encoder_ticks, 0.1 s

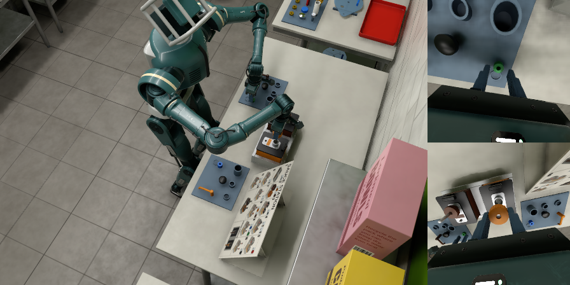R joints 85 21 -81 79 -96 96 57, 523 -83 231, 0 0 -100, 0 -100 0, 39. L joints 58 54 -94 123 -122 76 73, 315 194 44, 0 -1 -100, 0 -100 1, 38. Torso joints 461. Base. Camera 664 -1018 1679, -22 46 -86, 91 41 -2
3010,2291,1124,2951,954,3137,2699,39,2712,2664,983,3452,659,2917,2884,38,461,0,0,2048

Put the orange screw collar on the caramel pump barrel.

3004,2292,1121,2950,949,3131,2697,0,2706,2661,981,3445,653,2912,2883,38,461,0,0,2048
